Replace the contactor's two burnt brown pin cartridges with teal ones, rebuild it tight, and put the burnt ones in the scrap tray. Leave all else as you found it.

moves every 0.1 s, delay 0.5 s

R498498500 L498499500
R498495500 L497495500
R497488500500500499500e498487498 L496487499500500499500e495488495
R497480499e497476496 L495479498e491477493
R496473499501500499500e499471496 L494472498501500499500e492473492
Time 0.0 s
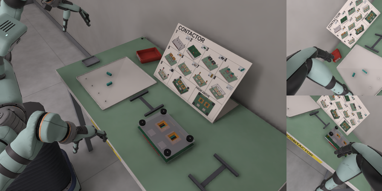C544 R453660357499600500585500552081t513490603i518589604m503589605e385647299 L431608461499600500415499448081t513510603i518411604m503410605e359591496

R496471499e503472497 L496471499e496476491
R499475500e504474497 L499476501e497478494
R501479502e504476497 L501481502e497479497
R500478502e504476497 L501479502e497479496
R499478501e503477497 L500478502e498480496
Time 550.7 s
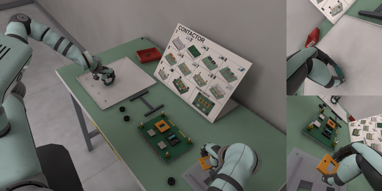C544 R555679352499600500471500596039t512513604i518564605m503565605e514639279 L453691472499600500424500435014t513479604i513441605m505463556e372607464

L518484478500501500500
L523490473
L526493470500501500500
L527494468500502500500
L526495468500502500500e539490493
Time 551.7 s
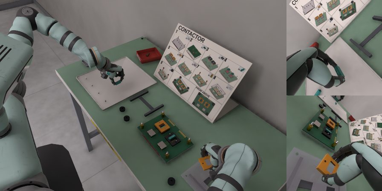C544 R555679352499600500471500596039t512513604i518564605m503565605e514640279 L468676455499600501423500437015t513479604i513441605m505462552e383600461

L525496469500501500500
L526497469e535497480
L526498469499502499500e534499479
L524499470
L523499471500501499500
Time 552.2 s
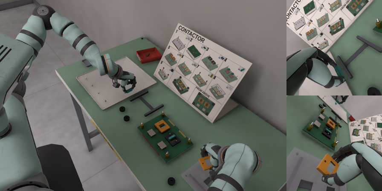C544 R555679352499600500471500596039t512513604i518564605m503565605e514640278 L484673437499600501421500439015t513479604i513442605m505462552e406595454

L523501470
L524500469500501499500
L524500469
L524499470500502499500
L523498471
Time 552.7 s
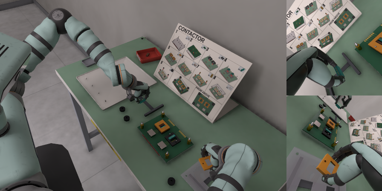C544 R555679352499600500471500596039t512513604i518564605m503565605e513639279 L499673420499600500420499440015t513479604i513442605m505462552e424594442

L523498470
L523498470500501500500
L523500471
L522503471
L520508472500501498500
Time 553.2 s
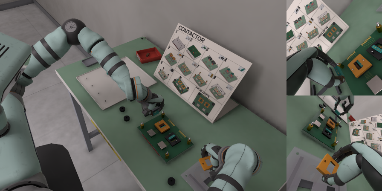C544 R556679352499600500471500596039t512513604i518564605m503565605e513639279 L514674403499600501419500442015t513479604i513442605m505462552e438598428

L514514479e513519476
L508519488e509518484
L503516496
L500511500
L498505501
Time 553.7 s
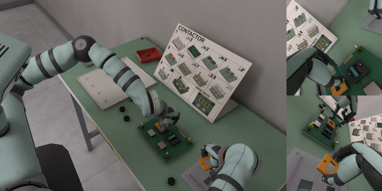C544 R556679352499600500471500596039t512513604i518564605m503565605e513639279 L526675387498600501418499443015t513479604i513442605m505462552e447604415

hold
hold
hold
hold
hold
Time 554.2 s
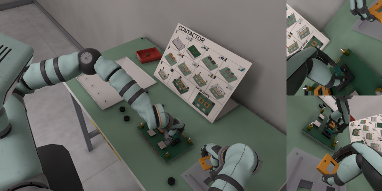C544 R556679352499600500471500596039t512513604i518564605m503565605e514639278 L530684383499600501418500443015t513479604i513442605m505462552e451612408

hold
L498498501
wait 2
L498499501
L498500501
L498501500
L497501500t500491498
L497501500
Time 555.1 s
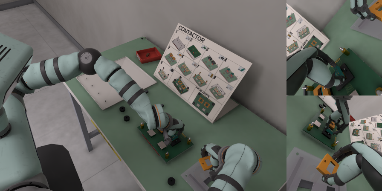C544 R556679352499600500471500596039t512513604i518564605m503565605e514639278 L530684383500600501418500443015t513479604i513442605m505462552e451611408

L498501500
L498501500
hold
hold
hold
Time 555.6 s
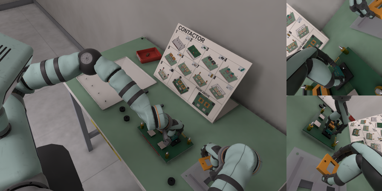C544 R556679352499600500471500596039t512513604i518564605m503565605e514639278 L529685383499600501418500443015t513479604i513442605m505462552e451612408

hold
hold
L498499501
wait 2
L499499500
hold
L498500500
hold
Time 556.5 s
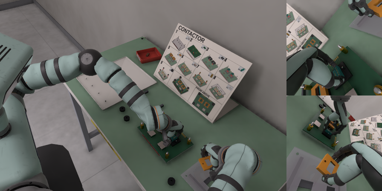C544 R556679352499600500471500596039t512513604i518564605m503565605e514639278 L529686383500600501418500443015t513479604i513442605m505462552e451612408

L498500501
hold
L498499500
L498500500
hold
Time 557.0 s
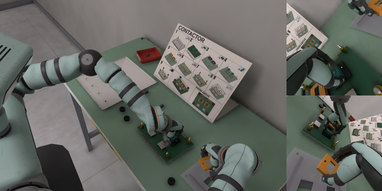C544 R556679352499600500471500596039t512513604i518564605m503565605e514639278 L529687383500600501418500443015t512479604i513442605m505462552e451613408

L498498500
hold
hold
hold
hold
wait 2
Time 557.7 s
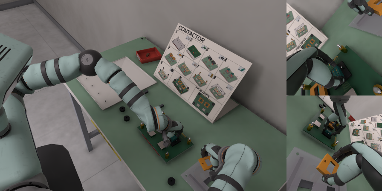C544 R556679352499600500471500596039t512513604i518564605m503565605e514639279 L529687383500600501418500443015t512479604i513442605m505462552e451613408

hold
L498499501
hold
L498499500
L499500500
hold
L498501500
hold
L499499500
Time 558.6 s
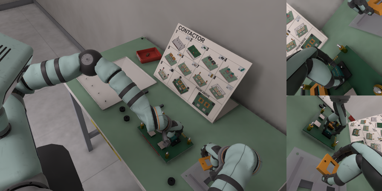C544 R556679352499600500471500596039t512513604i518564605m503565605e514639278 L529687383500600501418500443015t512479604i513442605m505462552e451613408

hold
L498499501
hold
hold
L498499500
Lt501490498i501511498
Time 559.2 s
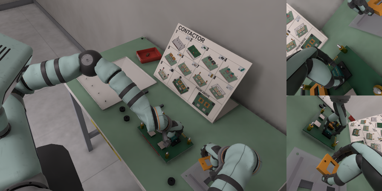C544 R556679352499600500471500596039t512513604i518564605m503565605e514639279 L529687383500600501418500443015t512479604i513442605m505462552e452613408

L498500500t501486496i502515496
hold
L498501500t502484496i503516495
hold
L498502500
hold
L499501500
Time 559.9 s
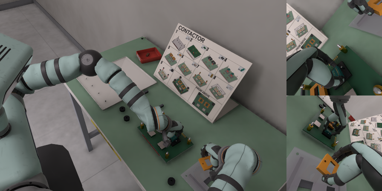C544 R555679352499600500471500596039t512513604i518564605m503565605e514639279 L529687383500600501418500443014t512479604i512442605m505462552e451613408

L498500499
hold
L498499500
hold
L498498501
L498497501
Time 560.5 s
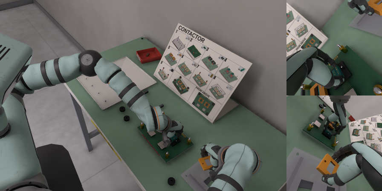C544 R555679352499600500471500596039t512513604i518564605m503565605e514639279 L529687383500600501418500443014t513479604i514442605m505462552e452613408

L499498501
L499500500
L499501500
L499502500
L498502500
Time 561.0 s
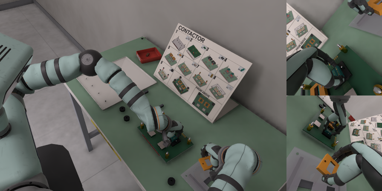C544 R556679352499600500471500596039t512513604i518564605m503565605e514639278 L529687383499600501418500443014t513479604i514442605m505462552e451613408

L498502501
L500501500
L500500499
L499500499500500500500
L498499499t503484496i501516496
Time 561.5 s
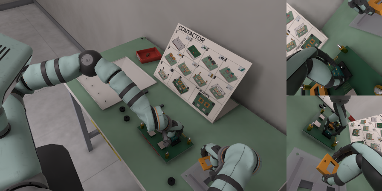C544 R555679352499600500471500596039t512513604i518564605m503565605e514639278 L529687383500600501418500443014t513479604i514442605m505462552e452614408

hold
L498499498
L496498499
hold
L497500500
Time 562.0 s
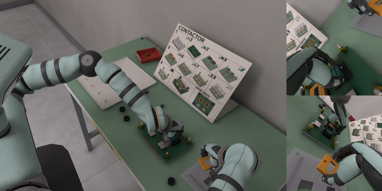C544 R555679352499600500471500596039t512513604i518564605m503565605e514639279 L529687383499600500418500443014t512479604i514442605m505462552e452614408

L497501500
hold
L498502499
L497501500
L496500501
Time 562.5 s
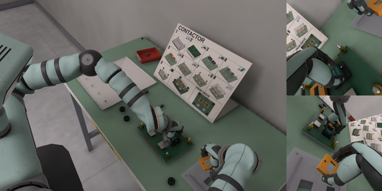C544 R556679352499600500471500596039t512513604i518564605m503565605e514639278 L529687383499600501418500443014t513478604i512441605m505462552e451613408

hold
L499501500
hold
L498502500
hold
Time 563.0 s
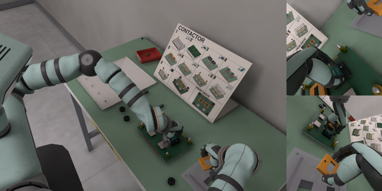C544 R555679352499600500471500596039t512513604i518564605m503565605e514639279 L529687383500600501418500443014t513478604i513441606m505462552e451613408

L498503500
L498502502
L497501502
L497501502
L499499503t500486496i502517495
hold
